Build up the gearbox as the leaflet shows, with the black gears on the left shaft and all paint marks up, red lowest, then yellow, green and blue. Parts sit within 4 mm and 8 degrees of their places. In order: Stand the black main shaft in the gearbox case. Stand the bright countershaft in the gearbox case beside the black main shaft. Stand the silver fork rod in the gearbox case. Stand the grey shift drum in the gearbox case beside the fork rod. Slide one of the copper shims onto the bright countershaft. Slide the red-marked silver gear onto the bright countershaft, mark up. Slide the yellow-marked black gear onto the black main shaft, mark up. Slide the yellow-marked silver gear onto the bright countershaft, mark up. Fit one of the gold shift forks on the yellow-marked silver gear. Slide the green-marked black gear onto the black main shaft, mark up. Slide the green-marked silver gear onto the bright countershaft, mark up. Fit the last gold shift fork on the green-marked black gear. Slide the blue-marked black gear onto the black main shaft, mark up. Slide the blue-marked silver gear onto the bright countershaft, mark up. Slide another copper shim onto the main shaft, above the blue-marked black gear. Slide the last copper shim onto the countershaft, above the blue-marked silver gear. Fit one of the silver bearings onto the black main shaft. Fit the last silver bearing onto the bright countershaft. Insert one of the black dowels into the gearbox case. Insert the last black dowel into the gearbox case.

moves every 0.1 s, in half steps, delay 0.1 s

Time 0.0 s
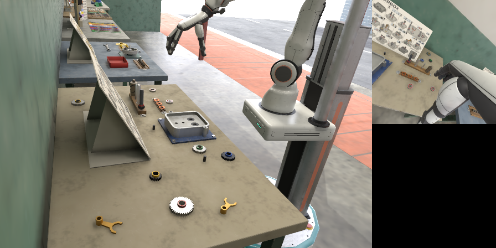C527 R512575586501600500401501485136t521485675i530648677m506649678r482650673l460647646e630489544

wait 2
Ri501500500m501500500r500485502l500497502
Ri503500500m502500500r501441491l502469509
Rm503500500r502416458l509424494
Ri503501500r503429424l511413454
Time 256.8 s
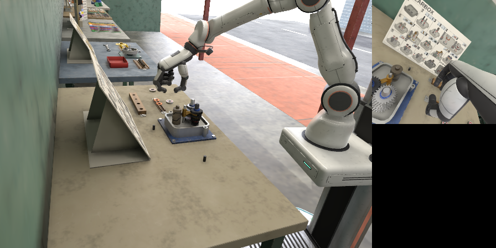C527 R495609533500600499404499472015t524541655i524593656m509562605r486557594l470556584e606502501

R460540583503494501500
R462548576501496502500
R473554558501498502500
R483556537501498504500
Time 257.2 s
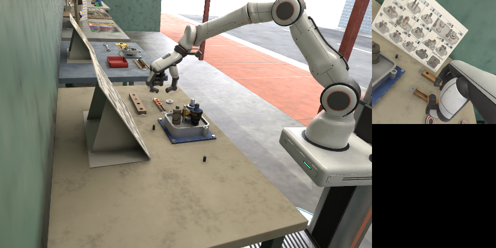C527 R486617552500600499406499467015t524541655i524593656m509562605r486557594l470556584e594516514

R492546515
R499532503
R501514496
hold
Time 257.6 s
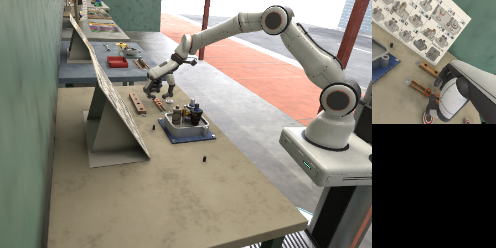C527 R483628558499600499406498466015t524541655i524593656m509562605r486557594l470556584e590523519

hold
hold
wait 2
R503496497
hold
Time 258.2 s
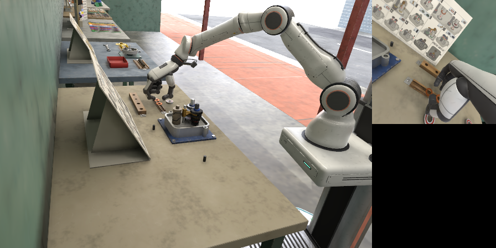C527 R483629557498600499406498466015t524541655i524593656m509562605r486557594l470556584e590523519

R503496497
hold
hold
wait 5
R503512497
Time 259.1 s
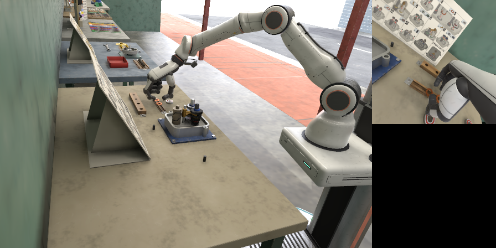C527 R483628557498600499406498466015t524541655i524593656m509562605r486557594l470556584e590523518

R504526494502500499500
R504528494
R503518497
hold
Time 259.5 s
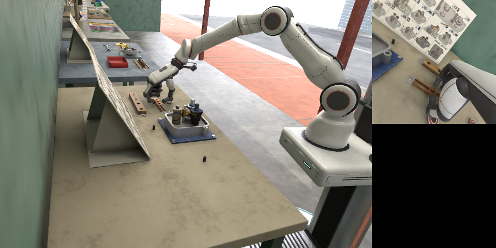C527 R483633556499600500406499466015t524541655i524593656m509562605r486557594l470556584e589524519

R502500499
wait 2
Rt500503500i500497500
Rt500506500i500495500
Rt500505500
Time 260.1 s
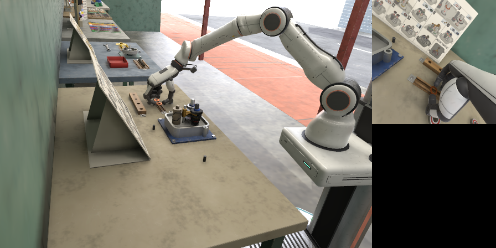C527 R483634556499600500406499466015t524541655i524593656m509562605r486557594l470556584e589524519

Ri500495500
Rt500499499i500498499r500500499
Rt501501498i501496498m500500497r500501497l500500498
Rt501504498i501495497m500499495r500500496l500500496
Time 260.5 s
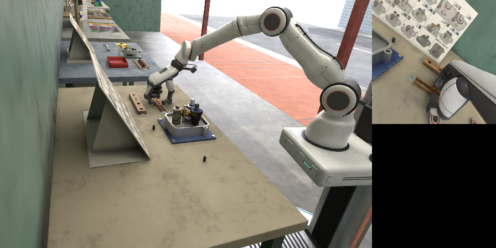C527 R483634556499600500406499466010t524544655i525590657m509562605r486557594l470556584e589524519

Rr500500496l501500496
R504496499t501506498i501495498m500500495r500500496l501501496
R502492499m500500495r500500496l501501497
R501488497t500504499i500496499r500501496l500501497
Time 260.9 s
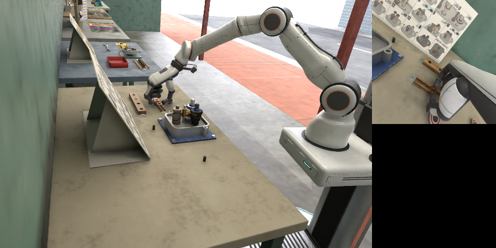C527 R483634556499600500406499466008t525545654i525588656m509561600r486557589l470556580e589524519

R501484497t500501500i500498500m500500496r500501496l500501497
R501478497t500502500m500501497
R502472499i500498500m500502498r499502498
R504472499
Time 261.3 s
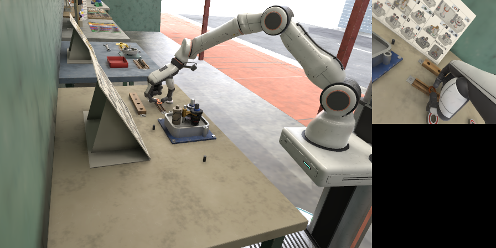C527 R483631556498600500406499466005t525547654i525586656m509561594r486558584l470558576e590523518

R504482499t500503499m500501501r499501500l500500501
hold
hold
R504478494i500497499r500500501
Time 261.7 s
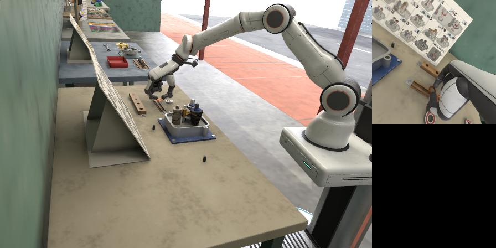C527 R484628556499600500406499466005t525548654i525586656m509563594r486559584l469558576e591522518

R510456486500498500500
R523440469
R536440450500496500500
R545442434500494500500
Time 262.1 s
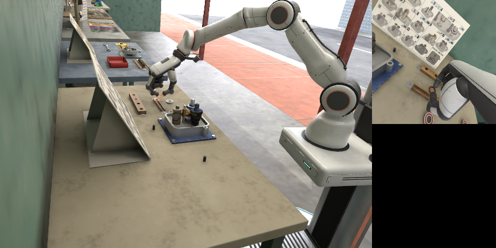C527 R486620553498600500406498465005t524548654i525586656m509563594r486559585l469558577e594517515

R553452425499492498500
R557462418499492498500
R557468420499492498500
R557470418499492498500
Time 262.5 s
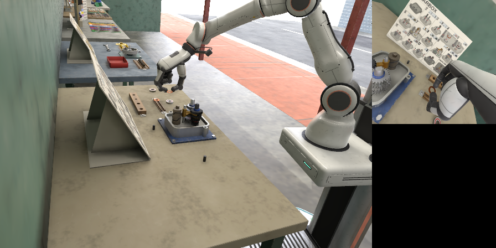C527 R495611540497600501408498462005t524548654i525586656m509563594r486559585l469558577e605504504

R559470417499492496500
R557470418499492496500
R557472420499492498500
R557472418499492498500
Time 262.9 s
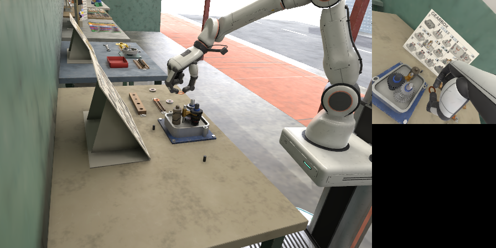C527 R507604523498600501410498457005t524548654i525586656m509563594r486559585l469558577e618495494

R554476423499492496500
R549488431497492497500
R539504447
R523516467
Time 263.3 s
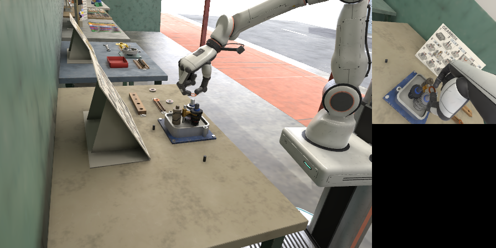C527 R518599506498600502412499452005t524548654i525586656m509563594r486559585l469558577e631490485

R510522486499498498500
R503516497i501496499
Rt501502500r500500499l501500499
Ri500497499
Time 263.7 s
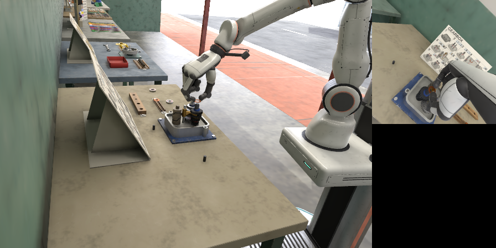C527 R523603500498600501413499450005t524548654i525585657m509563594r486559585l469558577e633490484

Rt500502500l501500500
hold
hold
hold
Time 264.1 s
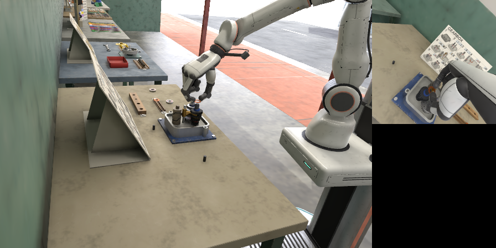C527 R523603500499600501413499450005t525547655i525585657m509563594r486559584l469558576e633490484

R501500502
hold
hold
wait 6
R503504495
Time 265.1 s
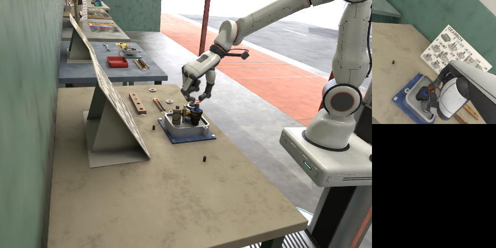C527 R523603500499600501413499450005t524547655i525585657m509563594r486559584l469558576e632490484

R504508492
R503512495
R501514497
R502516499
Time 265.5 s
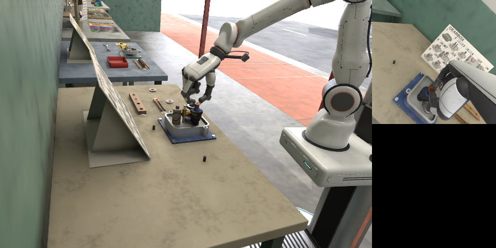C527 R523605499499600501413499450005t524547655i525585657m509563594r486559584l469558576e632490484

R502516499
R502516499
R502514499
hold
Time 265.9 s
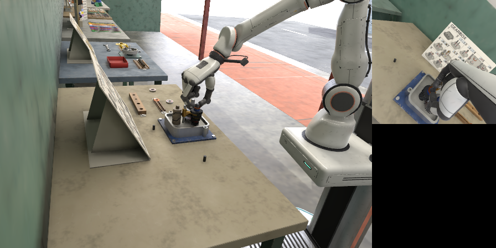C527 R523609499499600501413499450005t524547655i525585657m509563594r486559584l469558576e630490485

hold
hold
R500500500t500501499i500499499
Rt500500499i500499500
Rt500499500i500501500
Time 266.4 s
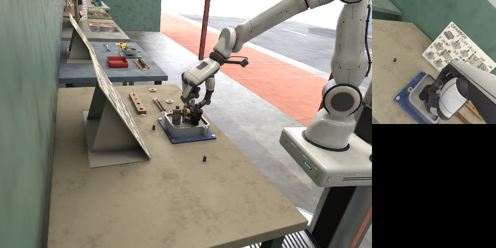C527 R523610499499600501413499450005t524547655i525585657m509563594r486559584l469558576e630491485

Rt500498500i500502500
Rt500497501i500503500
Rt500496500i499504500
Rt500494500i499506500m500499504r500499503l500499502
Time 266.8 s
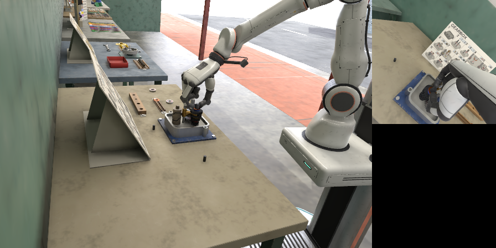C527 R523610499499600501413499450008t524546655i525587657m509563594r486559584l469558576e630491485

Rt500496500m500499507l501497504
Rt500498500m500499508l501498504
Rm500500506r500500503l501498504
Rr500500503l500500503
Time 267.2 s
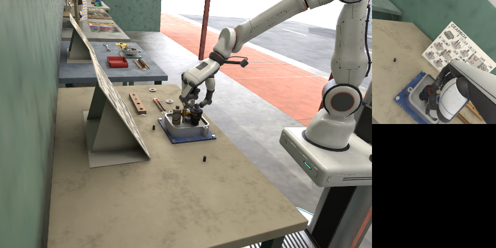C527 R523610499498600501413499450015t524540655i524593657m509562601r486558587l470555580e630491485

Rm500500502r500500503
R503490501m500500502r500500503l500500502
R501476502r500500503l501500502
R492466515498502501500
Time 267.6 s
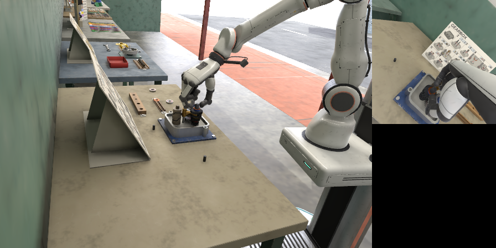C527 R523610499499600501413499450015t524541655i524593657m509562604r486558590l469555583e630490485

R477462537r500499502
R462472561500504500500
R450492578499506498500
R446514585499506498500
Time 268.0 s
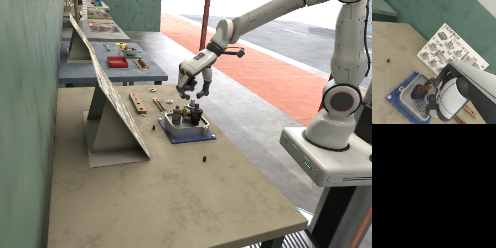C527 R518602506498600501412499452015t524541655i524593657m509562605r486557594l470555584e628491487

R446526590500506500500
R447528587501508502500
R445530588501508504500
R445530586501508504500
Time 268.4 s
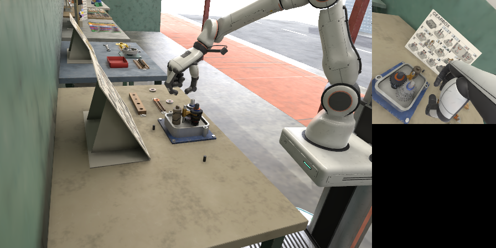C527 R508606523500600500411500455015t524541655i524593657m509562605r486557594l470555584e614497497

R446530584501506502500
R446528585501506502500
R446530585501508504500
R446530585501508504500
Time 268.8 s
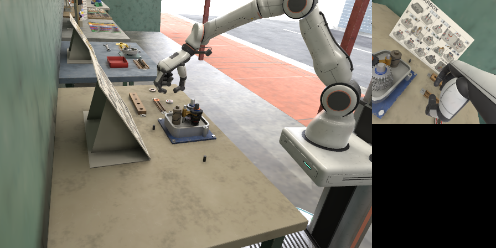C527 R494613544500600499408499460015t524541655i524593657m509562605r486557594l470555584e601509509

R449530580503506503500
R453534575503506503500
R463540559501506504500
R476540535
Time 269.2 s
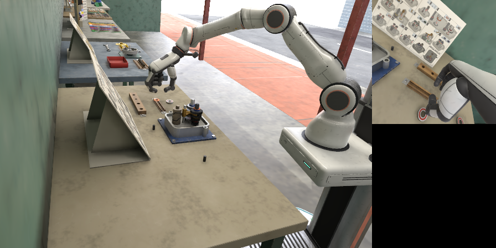C527 R483621562500600499407499464015t524541655i524593657m509562605r486557594l470555584e590524520

R491534516
R499520503
R501508497
hold
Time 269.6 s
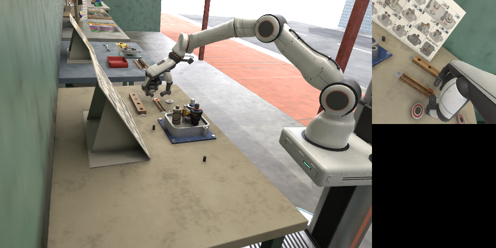C527 R480628567499600498406498466015t524541655i524593657m509562605r486557594l470555584e587531524

hold
hold
hold
R502496499
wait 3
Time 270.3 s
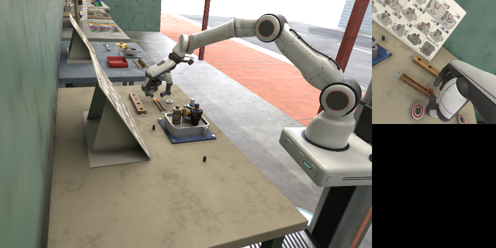C527 R480628567498600499406498466015t524541655i524593657m509562605r486557594l470555584e587531524

R501496497
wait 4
R502512499502500499500
R502526499
R501528497
R502518499
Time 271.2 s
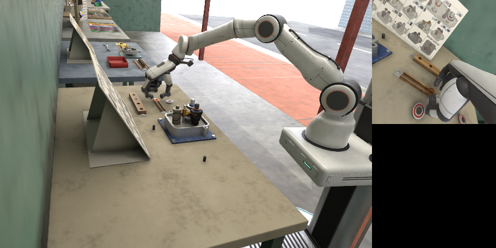C527 R480631567499600500406499466015t524541655i524593657m509562605r486557594l470555584e586532524

hold
R504500499
hold
hold
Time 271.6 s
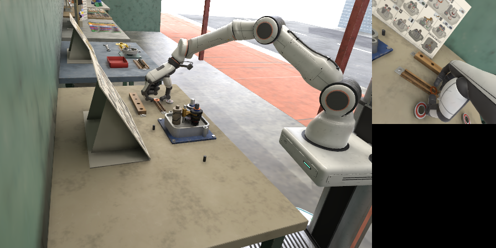C527 R480634567499600500406499466015t524541655i524593657m509562605r486557594l470555584e586533524

R501498497t500503500i500497500
Rt500505500i500495500
Ri501495500
Ri501494500
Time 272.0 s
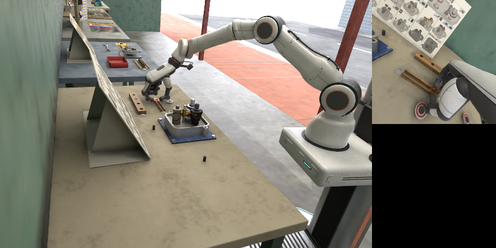C527 R480634567499600500406499466012t524543655i524591657m509562605r486557594l470555584e586533524

Rt500499499i500498498
Rt501501498i501496497m500500497r500501497l500501498
Rt501504498i501495497m500499495r500500496l501500496
Rt501505498r500500496l501501496
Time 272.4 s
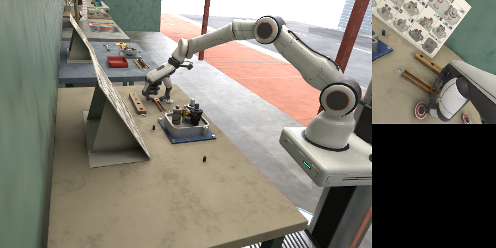C527 R480634567499600500406499466010t524543654i525588656m509562604r486557592l470556583e586533524

Rt500506499i500495499m500500495r500500496l501501496
Rm500500495r500500496l501501496
Rr500500496
R502494499t500503499i500498499m500500496r500501496l500501497
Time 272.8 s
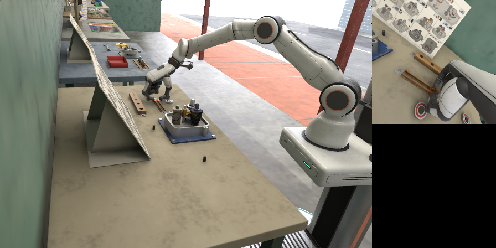C527 R480634567498600500406498466008t524545654i525586656m509561597r486557587l470557578e586533524

R502490499
R502484499t501502500i500498500m500502498r499502498
R501478497t501502500
R503472497m500501501r499501500
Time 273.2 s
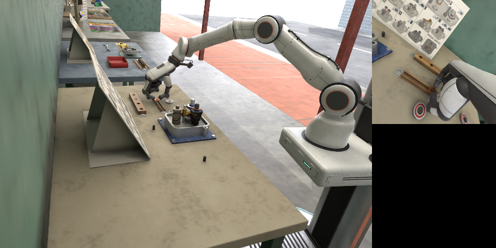C527 R480632567499600500406499466006t524547654i525586656m509562594r486558584l470558576e586532524

R503472497t500503499i500497499l500500501
R502482499
hold
R502498499
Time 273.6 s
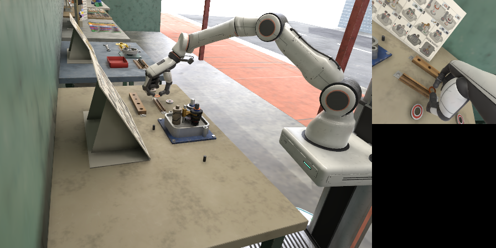C527 R480627567499600500406499466006t524547654i525585656m509563595r486559584l469558576e587530523

hold
hold
hold
R504478494
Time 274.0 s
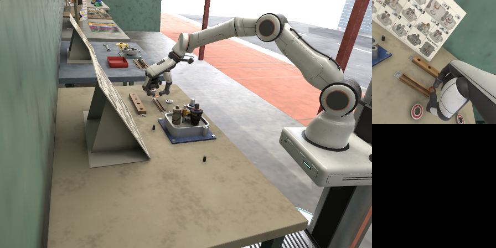C527 R480627567499600500406499466006t524547654i525585656m509563595r486559584l469558577e587530523

R510456486
R525438466501500502500
R539438447
R549442431501500502500
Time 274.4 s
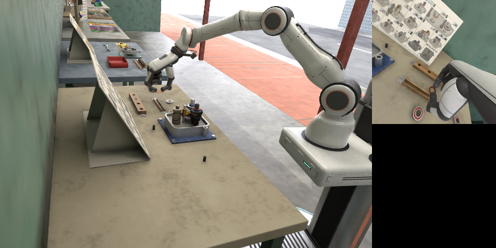C527 R483618562498600500406498466006t524547654i525585656m509563595r486559584l469558577e590524520

R553454425
R557464420502500499500
R561468416502500499500
R560470414500498500500
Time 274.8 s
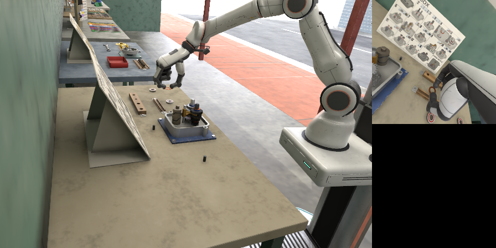C527 R493610548496600501406497467006t524547654i525585656m509563595r486559584l469558577e603507509

R560470414500498500500
R559470417500500500500
R559472417500500500500
R559474419498498501500
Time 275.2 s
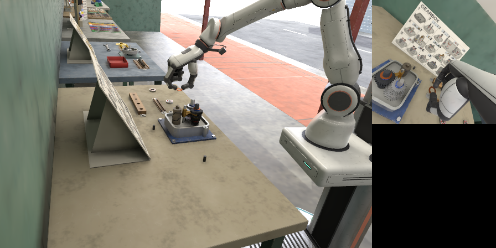C527 R505604530494600503406495467006t524547654i525585656m509563595r486559584l469558577e617496496

R557476420498498501500
R549488431
R538502443499500498500t501503499i500497499
R525516466
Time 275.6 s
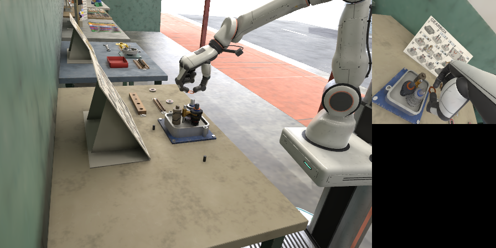C527 R518600512492600503406494467005t524547654i525585656m509563595r486559584l469558577e632490485

R510520486
R503516497
hold
hold
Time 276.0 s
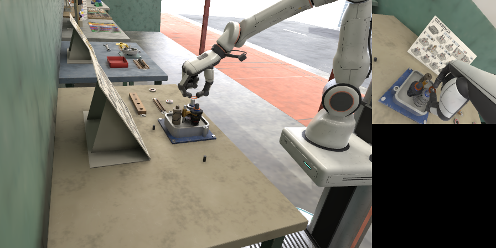C527 R520603509493600503406495467005t525547654i525585656m509563595r486559584l469558577e634490484

hold
hold
hold
R498500501
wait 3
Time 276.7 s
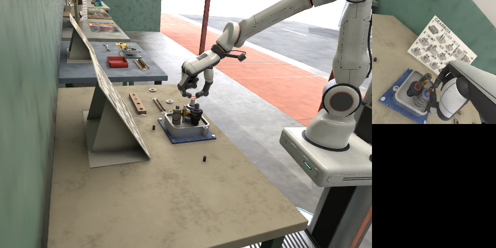C527 R519603509493600503406495467005t525547654i525585656m509563595r486559584l469558577e634490484

R502498499501500502500
hold
hold
hold
